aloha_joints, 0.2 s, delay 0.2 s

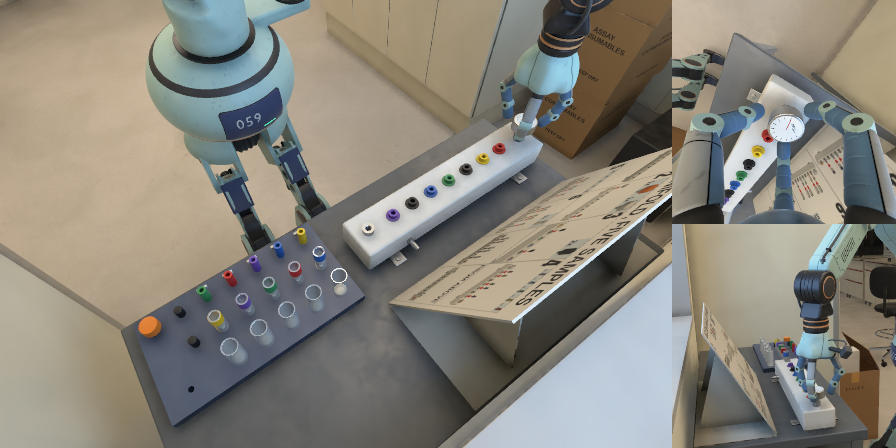R joints -37 45 77 -6 51 40, 464 367 77, 0 0 -100, 100 2 0, 52, tips 0 -34 146, 30 17 146, -30 17 146. Torso joints 280. Base. Camera 746 -203 592, -48 27 -83, 56 83 -5
[-0.651, 0.791, 1.347, -0.104, 0.898, 0.690, 0.37, 0.000, -0.034, 0.146, 0.030, 0.017, 0.146, -0.030, 0.017, 0.146, 0.280, 0.000, 0.000, 0.000]

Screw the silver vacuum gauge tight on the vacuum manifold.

[-0.647, 0.793, 1.339, -0.103, 0.908, -0.195, 0.37, 0.000, -0.034, 0.146, 0.030, 0.017, 0.146, -0.030, 0.017, 0.146, 0.280, 0.000, 0.000, 0.000]
